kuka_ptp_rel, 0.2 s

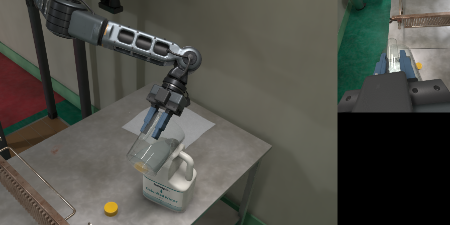R joints 30 102 -110 70 63 -100 118, 1003 -165 1092, 13 -77 -62, -98 -17 0, 26. Torso joints 361. Camera 1514 -700 1736, -51 60 -61, 74 67 5

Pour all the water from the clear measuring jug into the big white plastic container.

PTP_REL {A1 -0.27, A2 0.07, A3 -0.32, A4 0.22, A5 -0.43, A6 -0.44, A7 0.35}
GRIP(0.0)
